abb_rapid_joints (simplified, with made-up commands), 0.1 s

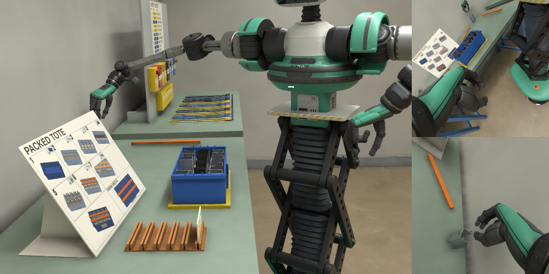R joints 87 103 -108 50 149 -47 -81, 264 -810 157, 13 -17 -98, 99 0 13, 12, tips 15 34 124, 23 60 126, 6 60 125, -10 40 66, -21 39 60. L joints 47 91 -57 118 122 -63 -69, 334 276 170, -2 -3 -100, -9 100 -2, 23, tips 15 -28 124, 24 -66 125, 6 -66 125, -10 -40 66, -21 -39 59. Torso joints 355. Base. Camera 1467 560 507, -79 -55 -25, -56 82 -4
T_ROB_R: MoveAbsJ [87.4,103.4,-107.9,50.4,148.6,-46.5,-81.3], v10, fine, tool0;
T_ROB_R: g_MoveTo 11.8;
T_ROB_R: Set_thumb [15.1,33.6,124.0];
T_ROB_R: Set_index [23.3,60.3,125.5];
T_ROB_R: Set_middle [6.3,60.4,125.3];
T_ROB_R: Set_ring [-9.8,40.2,66.1];
T_ROB_R: Set_little [-21.1,39.0,59.7];
T_ROB_L: MoveAbsJ [47.4,90.5,-57.4,117.8,121.8,-62.8,-69.2], v10, fine, tool0;
T_ROB_L: g_MoveTo 23.5;
T_ROB_L: Set_thumb [15.2,-27.6,124.2];
T_ROB_L: Set_index [23.5,-66.2,125.5];
T_ROB_L: Set_middle [6.1,-66.1,125.1];
T_ROB_L: Set_ring [-9.5,-40.3,66.0];
T_ROB_L: Set_little [-21.0,-38.6,59.2];
Set_torso [354.9];
Set_base [0.0,0.0,0.0];

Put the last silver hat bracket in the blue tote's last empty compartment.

T_ROB_R: MoveAbsJ [87.2,103.7,-107.5,51.0,148.2,-46.3,-81.0], v60, fine, tool0;
T_ROB_R: g_MoveTo 12.1;
T_ROB_R: Set_thumb [15.1,33.7,124.0];
T_ROB_R: Set_middle [6.2,60.4,125.3];
T_ROB_R: Set_ring [-9.8,40.0,65.4];
T_ROB_R: Set_little [-20.9,38.9,59.6];
T_ROB_L: MoveAbsJ [47.4,90.6,-57.5,117.7,121.9,-62.8,-69.4], v30, fine, tool0;
T_ROB_L: Set_thumb [15.3,-27.4,124.2];
T_ROB_L: Set_middle [6.0,-66.1,125.1];
T_ROB_L: Set_ring [-9.6,-40.5,65.3];
T_ROB_L: Set_little [-21.1,-38.7,59.0];
Set_base [-1.5,-6.6,0.6];
